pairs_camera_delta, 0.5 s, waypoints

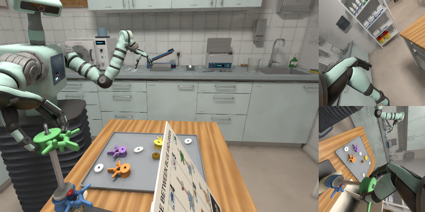R -207 59 335, 49 86 17, 32 -35 88, 43, tips 13 11 105, 17 66 105, 4 66 105. L -100 -247 1146, 1 93 37, -98 8 -17, 81, tips 13 10 103, 18 -89 104, 3 -90 105. Base. Camera 1305, -1 -93 -37

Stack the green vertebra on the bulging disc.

R: position x=+0 y=+12 z=+4 rotation rx=-0.1 ry=-0.3 rz=-0.3 grip=-14 thumb thumb_x=+1 thumb_y=+13 thumb_z=-2 index index_x=+0 index_y=-9 index_z=-1 middle middle_x=+0 middle_y=-5 middle_z=-1 | L: position x=+0 y=+0 z=+0 | base forward=+0 left=+0 turn_left=+0.0
